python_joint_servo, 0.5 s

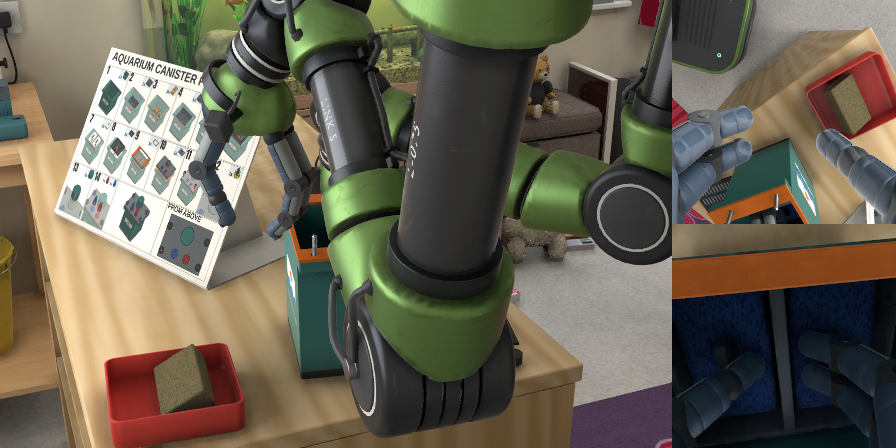R joints -1 0 105 -25 -79 -133, 495 -251 111, -5 8 -100, -68 73 9, 22, tips 0 -21 145, 12 18 146, -12 18 147. L joints -40 9 125 -32 -104 -144, 432 0 291, 0 0 -100, 98 21 0, 40, tips 0 30 146, 12 -28 146, -12 -28 147. Torso joints 767. Base. Camera -134 695 672, 51 -76 -40, -83 -55 -2
right.servo_j([-0.009, -0.008, 1.825, -0.431, -1.383, -2.317])
right.gripper.move(0.022)
right.move_thumb(0.000, -0.021, 0.145)
right.move_index(0.012, 0.018, 0.146)
right.move_middle(-0.012, 0.018, 0.147)
left.servo_j([-0.701, 0.150, 2.187, -0.559, -1.818, -2.512])
left.gripper.move(0.040)
left.move_thumb(0.000, 0.030, 0.146)
left.move_index(0.012, -0.028, 0.146)
left.move_middle(-0.012, -0.028, 0.147)
torso.move(0.767)
base.move(0.000, 0.000, 0.000)

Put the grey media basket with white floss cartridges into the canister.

right.servo_j([-0.008, 0.050, 2.021, -0.422, -1.614, -2.423])
right.gripper.move(0.021)
right.move_thumb(0.000, -0.020, 0.145)
left.gripper.move(0.041)
